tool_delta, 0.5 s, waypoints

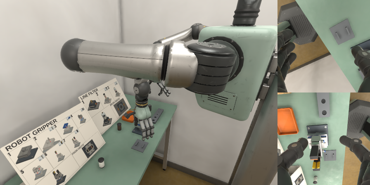R 113 462 974, 0 100 -1, 90 0 -44, 54, tips 0 -37 145, 23 100 131, 0 35 146, -23 102 129. L 14 510 629, 0 100 0, -49 0 87, 99, tips 0 59 145, 23 -58 147, 0 -58 147, -23 -58 147. Base. Camera 714, 0 43 90, 100 0 0

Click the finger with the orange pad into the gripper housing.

R508503497500501500515t500493500i500503497m500508500r500499500 L501500500500500500501t500500500i500500500m500500500r500500500 B500500500
